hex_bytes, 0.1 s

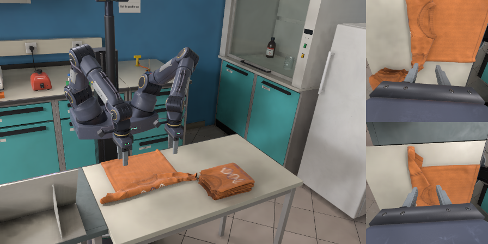R -214 744 1154, 0 100 0, -51 0 86, 48. L -1 744 1270, 0 100 0, -42 0 91, 44. Base. Camera 898, 3 43 90, 100 -6 0

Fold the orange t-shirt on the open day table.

7E47D48CC7FB8007419F98367F88C57FD7FF8989F7800800800
